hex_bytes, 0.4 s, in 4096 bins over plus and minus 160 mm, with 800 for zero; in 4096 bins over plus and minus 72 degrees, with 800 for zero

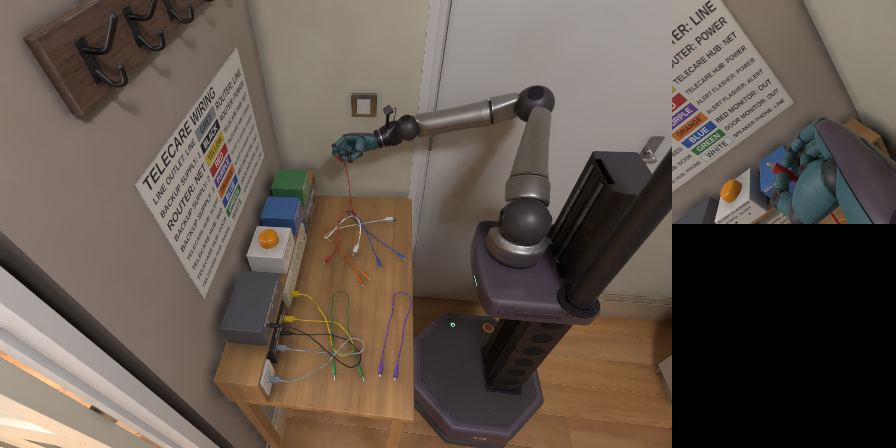R -38 707 927, -63 31 -71, -75 0 66, 1, tips 18 35 107, 18 56 108, 7 45 63, -10 43 56, -22 42 51. Base. Camera 1845, -5 73 68, 100 6 0

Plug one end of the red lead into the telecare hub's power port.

CBE7FC6EE77C95E806FEF7F37CB82A7F282481B800800800800800800800800800800800800
